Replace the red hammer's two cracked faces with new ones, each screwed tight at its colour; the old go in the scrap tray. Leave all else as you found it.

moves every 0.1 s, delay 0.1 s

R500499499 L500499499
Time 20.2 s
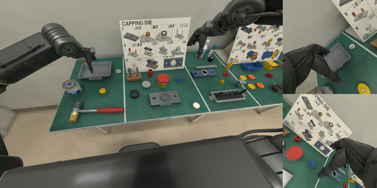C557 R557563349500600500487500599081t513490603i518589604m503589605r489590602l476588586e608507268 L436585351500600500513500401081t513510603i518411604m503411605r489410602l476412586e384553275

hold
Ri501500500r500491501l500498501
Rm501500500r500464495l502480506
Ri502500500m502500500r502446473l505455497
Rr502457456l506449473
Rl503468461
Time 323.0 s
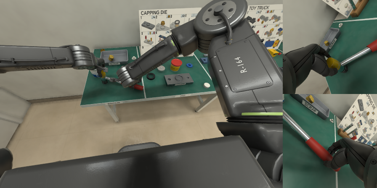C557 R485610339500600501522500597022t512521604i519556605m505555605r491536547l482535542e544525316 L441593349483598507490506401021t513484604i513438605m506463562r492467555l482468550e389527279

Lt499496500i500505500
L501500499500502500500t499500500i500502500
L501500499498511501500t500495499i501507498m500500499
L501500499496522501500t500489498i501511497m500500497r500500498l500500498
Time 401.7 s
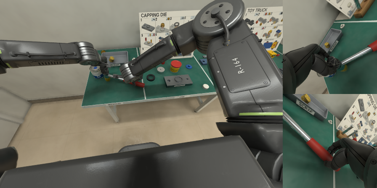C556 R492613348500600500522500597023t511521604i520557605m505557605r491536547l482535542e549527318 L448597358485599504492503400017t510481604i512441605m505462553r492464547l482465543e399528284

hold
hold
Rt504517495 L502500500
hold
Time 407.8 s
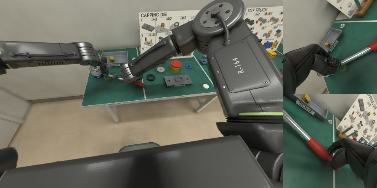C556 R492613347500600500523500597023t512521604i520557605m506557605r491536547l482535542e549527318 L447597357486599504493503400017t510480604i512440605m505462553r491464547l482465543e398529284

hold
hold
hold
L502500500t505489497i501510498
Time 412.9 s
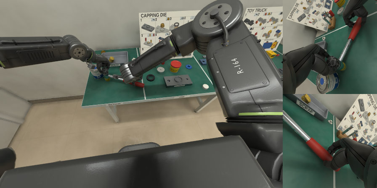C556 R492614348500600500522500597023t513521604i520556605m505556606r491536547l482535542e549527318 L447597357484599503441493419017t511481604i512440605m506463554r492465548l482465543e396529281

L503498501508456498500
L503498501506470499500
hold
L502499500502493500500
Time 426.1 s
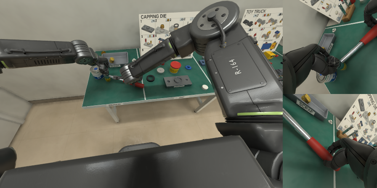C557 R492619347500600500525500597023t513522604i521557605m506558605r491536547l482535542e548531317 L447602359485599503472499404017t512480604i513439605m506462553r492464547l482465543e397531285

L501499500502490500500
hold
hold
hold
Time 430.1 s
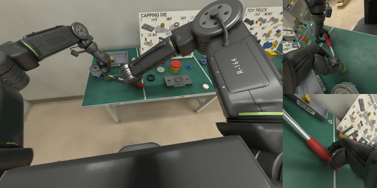C556 R492614347500600500522500597023t513521604i521556605m505557605r491536547l482535542e549527318 L448597358485599504402485515017t512481605i512441606m506464562r492466555l482467550e407542294

L500499499507457498500t501490498i501512497r500500497
R501502500 L501499499508449498500t502489497i501512497m500500497l501500498
L501499499509445497500t503487497i502513497r500500498e478476477
L501499499509444497500t503485497m500500497r500500498l501500498
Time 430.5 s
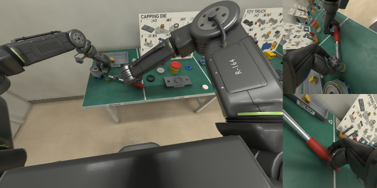C557 R492618347500600500524500597023t513521604i521556605m505557605r491536547l482535542e548531317 L448602359484599504405485471016t511482604i512443605m506464558r492466552l483467547e399543290

L502499498509443496500r500500498l500500498
L503499498510443496500t504485497i501511497m500500497r500500498e500475492
L503499498510443496500t506485497i501510497r500500498l500500498
L504499499510446497500
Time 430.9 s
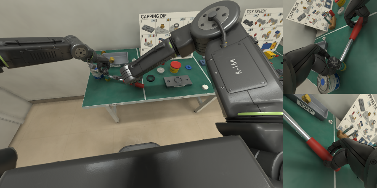C557 R492618347500600500524500597023t513521604i521556605m505557605r491536547l482535542e548531317 L448601359484599503440493421016t508483605i513445605m506464555r492466550l482467545e396533285

L504498500509452497500t509484497m500499499r500499498l500499499
L505498500508463498500
hold
L504499500
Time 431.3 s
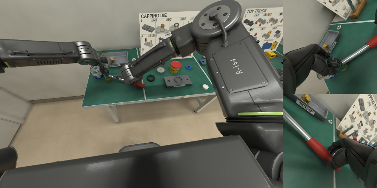C557 R493618347500600500525500597023t512521604i520556605m505557605r491536547l482535542e549531317 L448601359485599504484502401016t508482605i513444605m506463553r492466548l482466544e398531286

L504499500501496500500t510485496m500499499r499499499l500499499
hold
hold
hold
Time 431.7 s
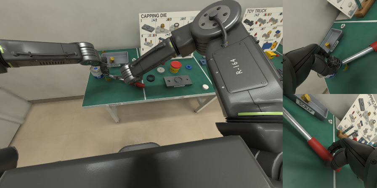C557 R493618347500600500525500597023t512521604i520556605m505557605r491536547l482535542e549531316 L448601359485599505490503401016t511481604i512442605m506462553r491465547l482465543e399531286

R499502499 Lt504493499i501507499
Lt499500500i500501500
Lt499501500i500499500
R500501499 Lt500502500
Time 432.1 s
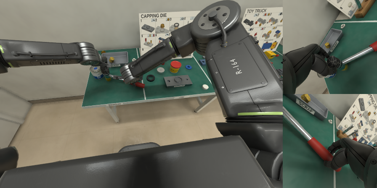C557 R492618347500600500525500597023t512521604i520556605m505557605r491536547l482535542e548531316 L448601359485599505490503401018t510482604i512441606m506462552r491465547l482465543e399531286

R500501499 Lt501502500i500499500
Rt504517495i498492498m500491497 Lt502502500i501498500
R500502499 Lt503505500i501493500m500501504r500500502l500501503
Lt503505500m500501505r500501503
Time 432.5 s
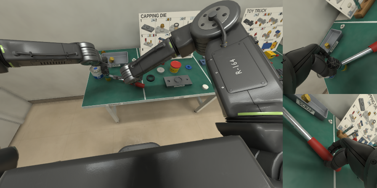C557 R492618347500600500525500597023t512521604i520556605m505557605r491536547l482535542e548531317 L448601359485599505490503401023t510485604i512439605m506462553r491465547l482465543e399531287

Lt503505500i500496500m500500505r500502504l501502503
L500500499t502501500m499500505r500501505l501501504
L500500499499504500500t501499500m499500504
L500500499498511501500t500498500m500501504
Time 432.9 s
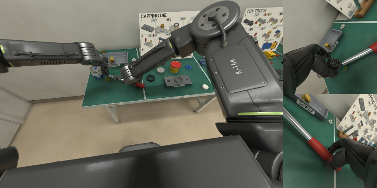C557 R492618347500600500524500597023t512521604i519556605m506557605r491536547l482535542e548531317 L449601359485599505490503401029t513490604i513434606m505463559r491466553l482467548e399531287

L500499499497521501500r500500502l500500501e495498495
L500499499496530501500l500500501
R500502500 L500499499494540501500
L500499500493549502500
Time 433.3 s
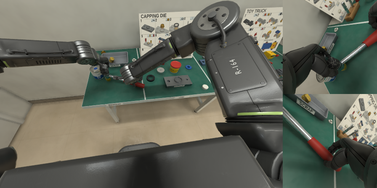C557 R492619347500600500524500597023t512521604i519556605m506557605r491536547l482535542e548531317 L448601359485599504467499405027t513488604i513434605m505464562r491466555l482467549e397531285

L500499500492556502500
L501499501491560502500
L501499501491563501500
L502499500490565500500
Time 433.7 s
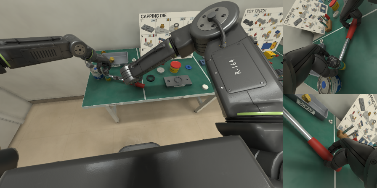C557 R492619347500600500524500597023t512521604i519556605m506557605r491536547l482535542e548532317 L448601359483598503421488440027t513488604i513434605m506464562r491466555l482467550e395535285

L502499499491563499500e527526527
L503499498492556499500
L503498498494544500500
L502498498496528500500
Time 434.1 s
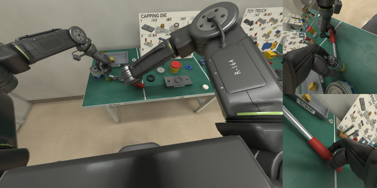C557 R492619347500600500524500597021t513522604i519555605m506556605r491536547l482535542e548532316 L448601358485599504401485501027t513488604i513433606m506464562r491466555l482467550e402544292

R500500499
R500501499
Lt500495500i500505500
R501501499
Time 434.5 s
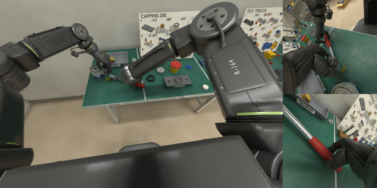C557 R492619347500600500525500597020t514523603i519555605m506556605r491536547l482535542e548532316 L448601358486599504403485519027t513488604i513434606m506464562r491466555l482467550e406546295

R501501499 Li500506500
R501501499 Lt499496500i500500499
R501501499 Lt499496500
R501502499t501515496i500492498m499490497
Lt500496500i500500501
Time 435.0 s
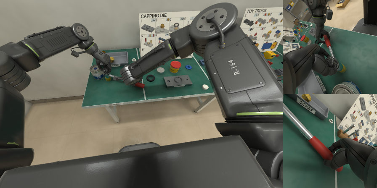C557 R492620347500600500524500597019t514524603i519555605m506556605r491536547l482535542e548532317 L448601358485599504403485519020t512482604i512435605m506464562r491466555l482467550e407546295

Lt500496500
hold
Lt500499500i500503500
R500501499t499514496 Lt501495499i501508499m500500499r500500499l500500499
Lm500500497r500500497l500500498
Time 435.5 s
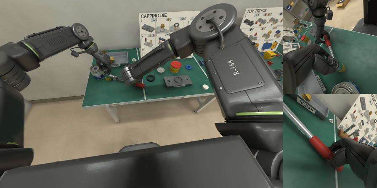C557 R492620347500600500525500597017t514525603i520554605m505555605r491536547l482535542e548533317 L448601358485599504403485519017t512479605i512434606m506464562r491466555l482467550e407546295

R500501499 L501500499501495500500t501493499i501508499
R501501499t500515495i499492498m500491497 L501499499503484500500m500500497l501500498
Rt500512497i499494499m500492498 L501499499505471499500m500500497r500500498l501500498
R501501499t499509498i499496499m500493499 L500499499506458498500t501493498i500508498r500500498e473488479
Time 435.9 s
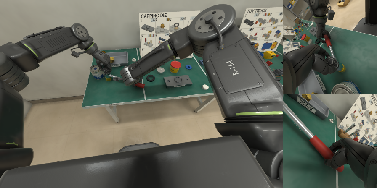C557 R492621347500600500525500597015t514526603i520553605m505554605r491536547l482535542e548533317 L449601358485599504402485514016t512478605i513436606m506463559r491466552l482467548e406545294

Rm499494498 L500499499508450498500t501492498i500509498m500500497r500500498l500500498
R501501499t499509497i499495498m499494497 L500499499509445497500t502491498i501511498r500499498
Rt499506498m500496498 L501499498510444497500t502490497i501513498m500500497r500499498l500499498e486470480
Ri500497499m500497499 L501499498510443496500t502489497i501514498r500499498
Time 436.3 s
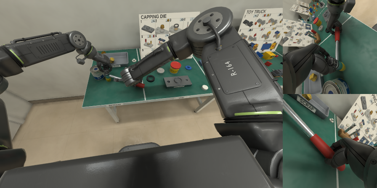C557 R492623347500600500525500597008t513530603i519551604m505551605r491536547l482535542e547534317 L448602358483599504407486465016t512477604i513435605m506463556r492466550l482467545e397542288

R501500499 L501499498509443496500t501488497i501515498m500499498e500472492
Rt500505499i500496500m500496499 L501499498509443496500i501516497r500499498l500499499
Rt500505499 L501498499509446497500
Rt500507498i499495499m500496499 L501498500509451497500t501487496l500499499
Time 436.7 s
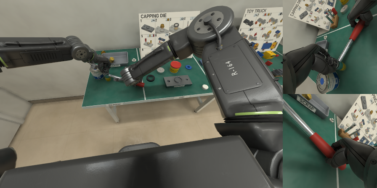C557 R492622347500600500525500597005t513531602i520550604m505549604r491536547l482535542e547534317 L448601358484599503445493417016t513477604i513436605m506463553r492465548l482466544e396532284

Rt500508497i499495498m499496498 L501498501508462498500
Rt500509497i499494498 L500498501506476499500
Rt500510497i499493498m500495498
hold
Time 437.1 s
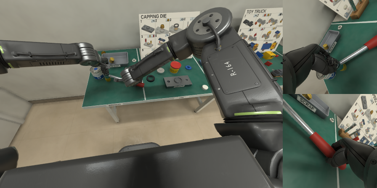C557 R492623347500600500525500597003t513533602i520548604m505547604r491536547l482535542e547534317 L449602359485599504486502401016t513478604i513437605m506462553r492465547l482465543e398531286

Rm500495499 Li502513498r500499500
Rt499510496i499492497
Rm499495498
Rt499511496 Lt500492499i500507499
Lt500499500i500501500
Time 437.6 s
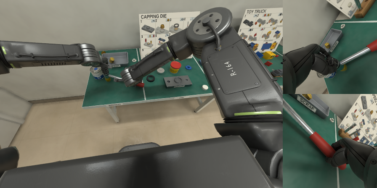C557 R492623347500600500525500597001t513533602i520548604m505546604r491536547l482535542e547534317 L448602359485599505490503401016t514479604i514437606m506462553r492464547l482465543e399531287

Lt500501500i500499500r500501500
L501499499t500501500i500498500
Lt499502500i499498500
Lt499502500i499498500
Lt499508500i499496500m500501503r500500501l500501501
Lt499506500i500498500m500500505r500501505l500502504
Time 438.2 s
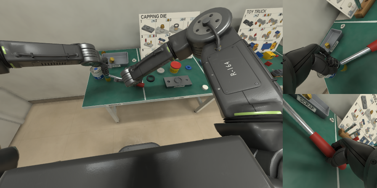C557 R492623347500600500525500597001t513533602i520548604m505546604r491536547l482535542e547534317 L448602359485599505490503401021t514482605i513434606m506462553r492465547l482465543e399531287

Li500501500m500500505l500501503
Li500502500m500500505r500501503
L500499499500503499500m500501504r500500502l500500501
L499499501500509498500l500500501
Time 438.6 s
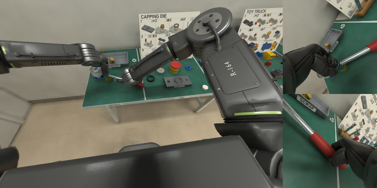C557 R492623347500600500525500597001t513533602i520548604m505546604r491536547l482535542e547534317 L449602359485599505490503401027t513487605i513433606m506463560r492466552l482466546e399531287

L498499502499518498500m500500502r500500502l500500501
L499499502498529499500r500500503l501501503
L499499500496538500500
L500499500495547501500
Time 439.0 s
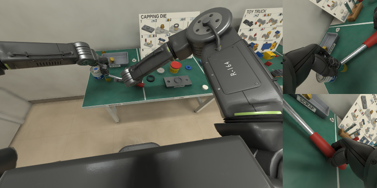C557 R492623347500600500525500597001t513533602i520548604m505546604r491536547l482535542e547534317 L448602359487599505470501405026t513487605i513434606m506463562r492466555l482467548e396532285

L500498500494554502500l500500501e493523499
L501498501494559503500
L501498500494563502500
L502498499493566502500
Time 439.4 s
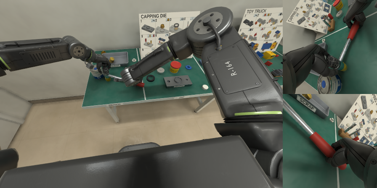C557 R492622347500600500525500597001t513533602i520548604m505546604r491536547l482535542e547534317 L448601360486599505423492436026t513487605i513434606m506463562r492466556l482467550e394537284

L502498498493565501500e528524528
L503498498493559501500
L503498498495548500500
L503498498496532500500
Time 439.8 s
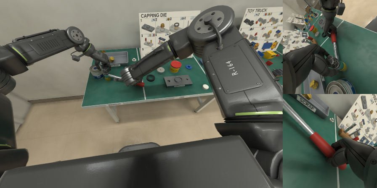C557 R492619347500600500523500597001t513533602i520548604m505546604r491536547l482535542e548530318 L447598359487599506401488496026t513487605i513434606m506463562r492466556l482467550e401541289

hold
hold
L501499499500502501500t500496500i500504500
L501499499t500495500i500505500
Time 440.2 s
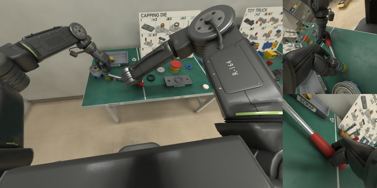C557 R492618347500600500523500597001t513533602i520548604m505546604r491536547l482535542e548530318 L447597358489599505402488517026t513487605i513434606m506463562r492466556l482467550e407543293

Lt500495500i500506500
Lt500495500i500506500
Lt500495500i500501500
Lt500499499i500503499
Lt500495498i501509498r500500499
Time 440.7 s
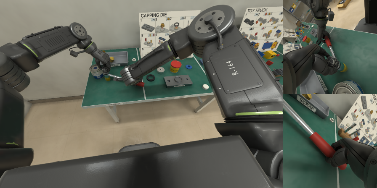C557 R492618347500600500523500597001t513533602i520548604m505546604r491536547l482535542e548530318 L447597358489599506402488517019t513482605i512438606m506463562r492466556l482467550e407543293

Rt499510497i498492498m500495498 Lt501490498i502514497m500500497r500500497l500500498
Lt501486497i502517496
Ll501500498
Lm500500497r500500498l501499498
Lr500500498
Lm500500497r500500498l500500498
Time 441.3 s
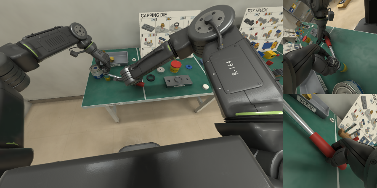C557 R492618347500600500523500597001t512533603i520548605m505545604r491536547l482535542e548530318 L448597358489599506402488517017t513481604i513439605m506463559r492466552l483467547e407543293

hold
Lm500500497r500500498l500500498
L500499499501496500500
L500499499502486499500
L499499498503474499500m500499498r499499498l500499499
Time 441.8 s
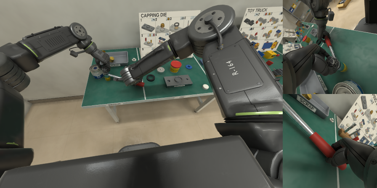C557 R492618347500600500523500597001t512533603i520548605m505545604r491536547l482535542e548530318 L448597358489599506402488517017t513481604i512439605m506463555r492466550l482467545e407543293

L499499498505461498500
Rt500510496i498491496m500496498 L499499498506451497500e471485475
L499499497507446496500
L499499497507443496500r500499499l500499499
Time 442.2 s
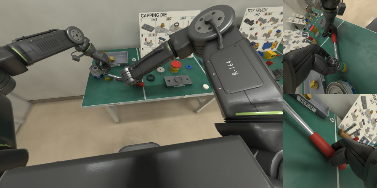C557 R492618347500600500523500597001t512533603i520548604m505545604r491536547l482535542e548530318 L447597358487599506402488481017t512480604i513439605m506462553r491465548l482466544e400541287

L500499497508443495500e491466483
L500499496508443495500e497471489
L501499496508443495500
L501499496507445495500
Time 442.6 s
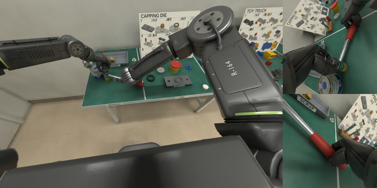C557 R492622347500600500525500597000t512533602i519547604m505545604r491536546l482535542e547534317 L448601359487599506430495429017t513480604i513439605m506462553r491464547l482465543e394535283

L501499498507450496500
L501499499507459497500
L501499500505473498500
L501499500503485499500
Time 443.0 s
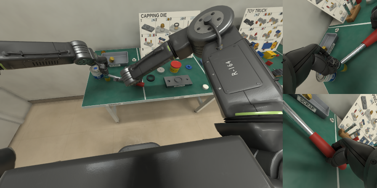C557 R492622347500600500525500597000t512533603i519546603m505545604r491536547l482535542e547533317 L448600359488599505477503403017t513481604i513439605m506462553r491464547l482465543e395532284

hold
hold
hold
hold
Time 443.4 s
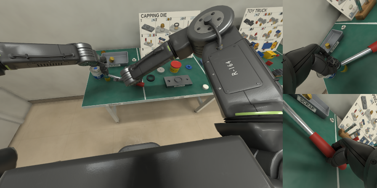C557 R492619347500600500522500597000t512533603i519546603m505545604r491536547l482535542e548530318 L447597358489599506493505400017t513481604i513440605m506462553r491464547l482465543e398529283

Lt501491498i501510498
Lt500498500i500502500
Lt500501500i500499500
Lt500501500i500499500
Lt500502500i500498500
Lt500502500i500498500
Lt500505500i500495500m500501502r500500501l500500501
Lm500501506r500503503l500500503
